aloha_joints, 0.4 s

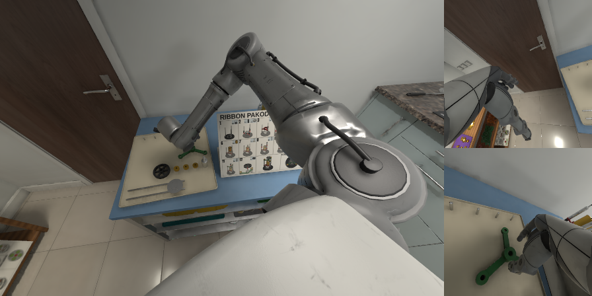R joints 88 43 -117 110 59 -80 154, 629 -204 57, 0 0 -100, 53 -84 0, 34, tips 13 16 134, 16 86 135, 7 47 80, -11 44 71. L joints 62 69 -19 124 75 -107 57, 583 315 465, 0 0 -100, -100 0 0, 104, tips 9 10 133, 25 -112 135, 7 -113 135, -11 -113 131. Torso joints 747. Base. Head -35 50. Camera 119 -43 641, 52 -37 -77, -57 -82 0
[1.079, 1.209, -0.324, 2.170, 1.313, -1.859, 0.993, 1.00, 0.009, 0.010, 0.133, 0.025, -0.112, 0.135, 0.007, -0.113, 0.135, -0.011, -0.113, 0.131, 1.541, 0.743, -2.035, 1.922, 1.023, -1.400, 2.694, 0.32, 0.013, 0.016, 0.134, 0.016, 0.086, 0.135, 0.007, 0.047, 0.080, -0.011, 0.044, 0.071, 0.747, 0.000, 0.000, 0.000, -0.611, 0.879]

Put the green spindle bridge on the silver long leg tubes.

[1.079, 1.208, -0.324, 2.169, 1.313, -1.859, 0.993, 1.00, 0.009, 0.010, 0.133, 0.025, -0.112, 0.135, 0.007, -0.113, 0.135, -0.011, -0.113, 0.131, 1.506, 0.723, -2.039, 1.890, 1.003, -1.393, 2.706, 0.33, 0.013, 0.016, 0.134, 0.016, 0.086, 0.135, 0.007, 0.047, 0.080, -0.011, 0.043, 0.071, 0.747, 0.000, 0.000, 0.000, -0.609, 0.879]
